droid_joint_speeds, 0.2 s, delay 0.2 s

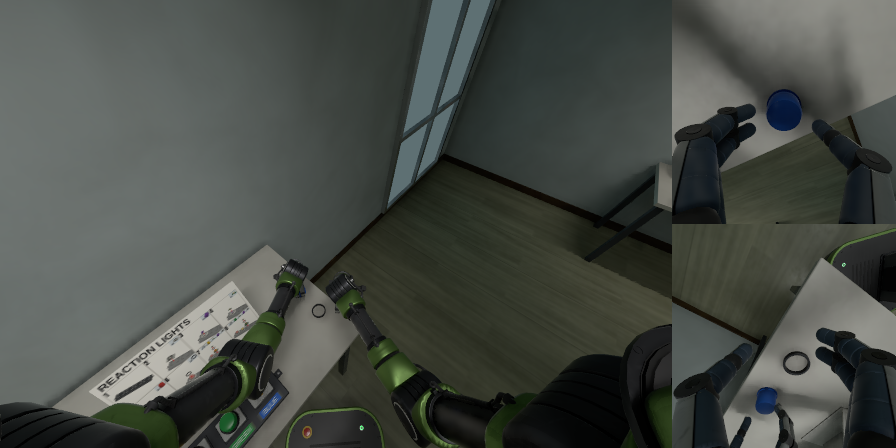R joints -26 6 78 -27 -52 -135, 528 -51 99, 0 0 -100, -99 15 0, 70, tips 0 -44 146, 12 43 146, -12 43 146. L joints -14 20 53 -25 -38 -141, 616 123 61, 0 0 -100, 98 18 0, 62, tips 0 40 145, 12 -39 147, -12 -39 147. Torso joints 841. Base. Camera 112 -4 1024, 66 -4 -75, -6 -100 0

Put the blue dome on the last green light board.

[0.00, 0.00, 0.00, 0.00, 0.00, 0.00, 0.44, 0.000, 0.000, 0.000, 0.000, 0.000, 0.000, 0.000, 0.000, 0.000, -0.01, 0.14, -0.41, -0.22, 0.23, 0.26, 0.55, 0.000, -0.021, 0.000, 0.000, 0.020, 0.000, 0.000, 0.020, 0.000, 0.000, 0.000, 0.000, 0.00]
